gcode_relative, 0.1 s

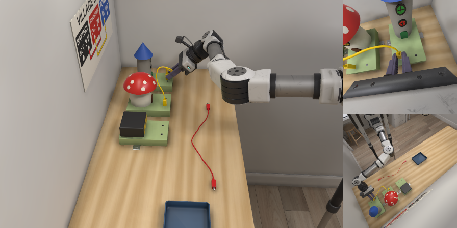R 845 -365 64, 71 7 -70, 11 -99 1, 12. Base. Camera 654 736 763, 13 -77 -63, -99 -16 0

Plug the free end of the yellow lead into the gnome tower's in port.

G91 G1 X-0.6 Y0.5 Z-3.8 A0.0 B0.0 C0.0 S0.0
